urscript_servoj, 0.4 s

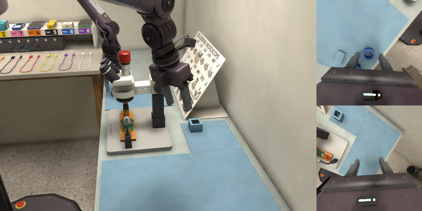R joints 86 33 -105 74 -60 -9 -85, 619 -199 266, 26 0 -97, 57 -81 15, 60. L joints 64 49 -122 67 -36 2 -130, 420 398 38, -1 0 -100, -90 -43 1, 59. Torso joints 880. Base. Camera 478 -889 655, 10 86 -49, 99 -12 -1
servoj([1.4949, 0.5778, -1.8400, 1.2934, -1.0533, -0.1511, -1.4817]) # right
rq_move(116) # right
servoj([1.1146, 0.8533, -2.1334, 1.1731, -0.6230, 0.0276, -2.2653]) # left
rq_move(118) # left
set_torso([0.880])
set_base([0.000, 0.000, 0.0000])

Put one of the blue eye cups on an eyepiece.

servoj([1.0551, 0.7932, -2.1319, 1.0758, -0.5820, 0.0502, -2.2659]) # left
rq_move(130) # left
set_base([0.000, 0.000, -0.0001])
